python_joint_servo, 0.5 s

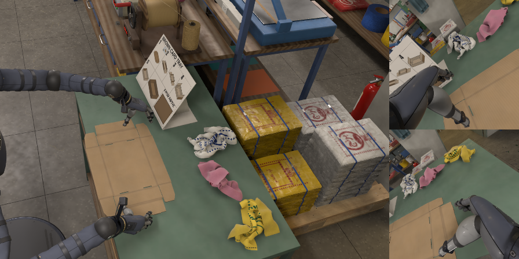R joints 5 60 -9 104 75 -45 68, 541 -318 965, 21 83 -52, 82 -44 -36, 96, tips 15 -12 123, 21 106 124, 4 106 125, -13 107 122, -28 104 102. L joints 63 20 -56 80 34 -82 45, 667 94 997, -4 0 -100, -100 1 4, 96, tips 15 12 123, 21 -106 124, 4 -106 125, -13 -107 122, -28 -104 102. Torso joints 750. Base. Camera 313 -1116 2270, 33 62 -72, 93 -36 11
right.servo_j([0.080, 1.046, -0.162, 1.812, 1.315, -0.783, 1.191])
right.gripper.move(0.096)
right.move_thumb(0.015, -0.012, 0.123)
right.move_index(0.021, 0.106, 0.124)
right.move_middle(0.004, 0.106, 0.125)
right.move_ring(-0.013, 0.107, 0.122)
right.move_little(-0.028, 0.104, 0.102)
left.servo_j([1.096, 0.344, -0.973, 1.396, 0.599, -1.440, 0.786])
left.gripper.move(0.096)
left.move_thumb(0.015, 0.012, 0.123)
left.move_index(0.021, -0.106, 0.124)
left.move_middle(0.004, -0.106, 0.125)
left.move_ring(-0.013, -0.107, 0.122)
left.move_little(-0.028, -0.104, 0.102)
torso.move(0.750)
base.move(0.000, 0.000, 0.000)

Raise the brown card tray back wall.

right.servo_j([0.476, 0.830, -0.439, 1.658, 1.142, -1.001, 1.076])
left.servo_j([1.096, 0.344, -0.973, 1.396, 0.600, -1.440, 0.785])
